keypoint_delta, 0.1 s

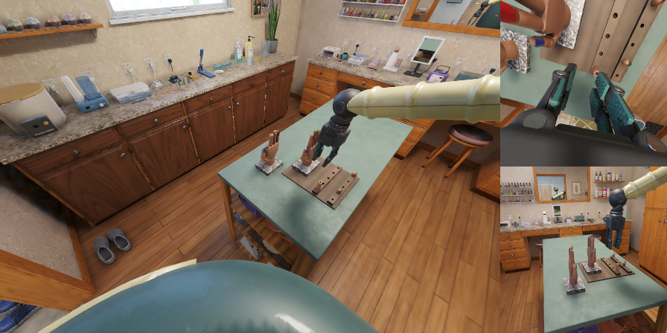R 286 495 533, -4 100 5, 69 6 -72, 34. Base. Camera 685, 0 72 70, 100 0 0

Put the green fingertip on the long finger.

R546540472 B500500500
